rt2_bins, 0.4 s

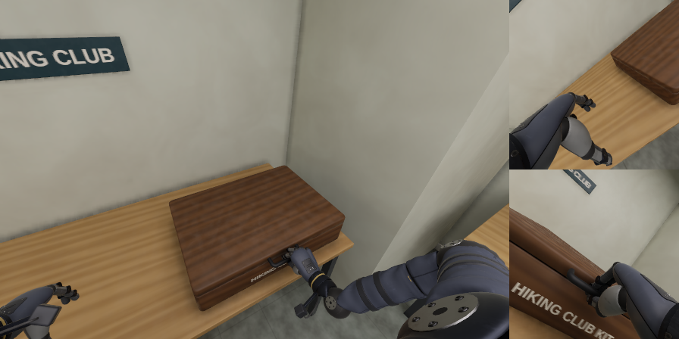R 458 -350 121, 67 0 -74, 74 -1 67, 0, tips 17 42 123, 24 51 126, 5 43 121, -10 43 56, -22 42 51. L 460 226 322, 0 -5 -100, -100 8 0, 90, tips 15 6 124, 24 -99 125, 6 -99 125, -10 -40 66, -21 -39 60. Base. Head -28 35. Camera 131 -41 822, 72 -38 -58, -47 -88 0

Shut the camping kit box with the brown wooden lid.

0 128 128 126 128 128 128 255 128 128 128 128 128 128 128 128 128 128 128 128 128 128 128 128 128 128 128 128 128 16 128 128 128 128 128 128 128 128 128 128 128 128 128 128 128 128 128 128 128 128
